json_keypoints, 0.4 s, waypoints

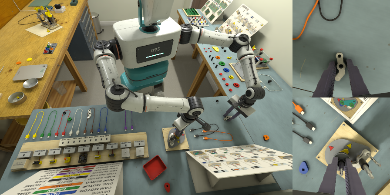R 488 11 87, 0 0 -100, 21 -98 0, 17. L 513 390 14, 0 0 -100, -99 -12 0, 27. Base. Camera 663 -285 782, -53 25 -81, 40 92 2
{"right": {"points": [487.9, 10.3, 207.2, 484.2, 28.5, 87.2, 492.0, -7.4, 87.2]}, "left": {"points": [513.8, 390.2, 133.7, 490.0, 387.7, 13.8, 536.6, 393.3, 13.6]}, "base": [0.0, 0.0, 0.000]}

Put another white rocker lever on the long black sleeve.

{"right": {"points": [487.8, 10.4, 206.2, 482.6, 35.8, 86.2, 493.6, -14.8, 86.2]}, "left": {"points": [513.9, 390.3, 133.8, 503.4, 389.3, 13.9, 523.3, 391.7, 13.8]}}
